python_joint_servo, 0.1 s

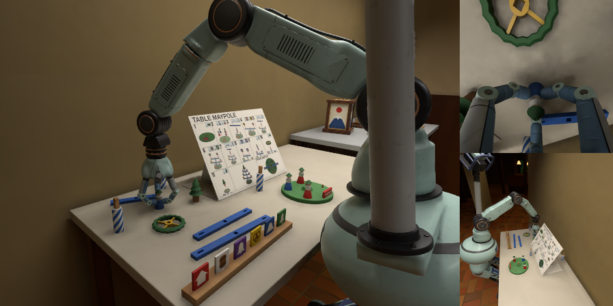R joints -18 47 86 -6 37 -8, 512 176 17, 1 -1 -100, 87 50 0, 18, tips 0 -17 133, 14 8 133, -15 8 132. Torso joints 224. Base. Camera -171 611 393, 65 -72 -26, -74 -67 2
arm.servo_j([-0.312, 0.827, 1.500, -0.100, 0.647, -0.133])
arm.gripper.move(0.018)
arm.move_thumb(0.000, -0.017, 0.133)
arm.move_index(0.014, 0.008, 0.133)
arm.move_middle(-0.015, 0.008, 0.132)
torso.move(0.224)
base.move(0.000, 0.000, 0.000)

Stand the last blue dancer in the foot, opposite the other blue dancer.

arm.servo_j([-0.312, 0.828, 1.499, -0.100, 0.647, -0.133])
arm.gripper.move(0.001)
arm.move_thumb(0.000, -0.015, 0.132)
arm.move_index(0.011, 0.006, 0.133)
arm.move_middle(-0.011, 0.006, 0.132)
